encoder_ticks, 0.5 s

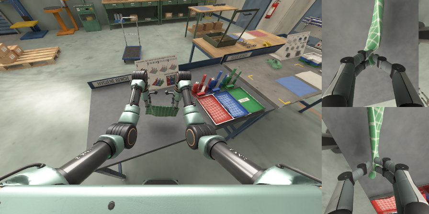R joints 42 -14 63 -4 -108 9, 600 -93 180, -6 11 -99, 100 0 -6, 6, tips 0 -18 148, 12 5 144, -12 4 145. L joints 42 -15 62 -5 -108 9, 602 90 182, -5 -11 -99, -100 0 5, 0, tips 0 2 145, 12 -11 147, -12 -12 146. Torso joints 860. Base. Head 0 52. Camera 131 4 774, 61 0 -79, 0 -100 0
2522,1890,2770,2003,819,2145,6,0,-18,148,12,5,144,-12,4,145,2531,1880,2759,1996,824,2153,0,0,2,145,12,-11,147,-12,-12,146,860,0,0,2048,2047,2640

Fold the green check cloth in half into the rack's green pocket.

2517,1888,2781,2000,815,2144,5,0,-18,148,12,5,144,-12,4,145,2525,1879,2771,1994,818,2151,0,0,-7,141,12,-2,144,-12,-5,144,860,84,-118,1887,2047,2642
